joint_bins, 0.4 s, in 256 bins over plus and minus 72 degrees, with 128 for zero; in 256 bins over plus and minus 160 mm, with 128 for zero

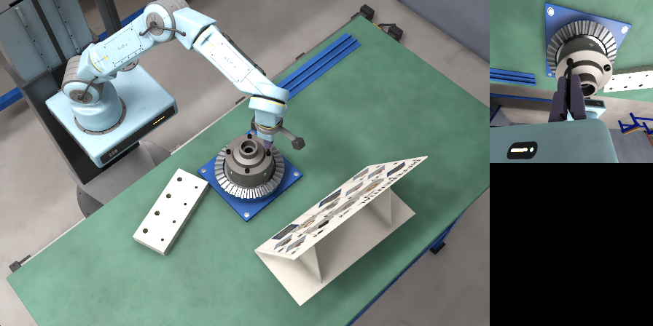R joints -46 43 -42 73 -126 -89 7, 602 235 186, -1 0 -100, 40 -92 0, 5. Torso joints 490. Base. Camera 1176 -290 1453, -39 30 -87, 66 75 -4

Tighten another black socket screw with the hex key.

125 130 120 128 135 125 177 0 128 128 128 128
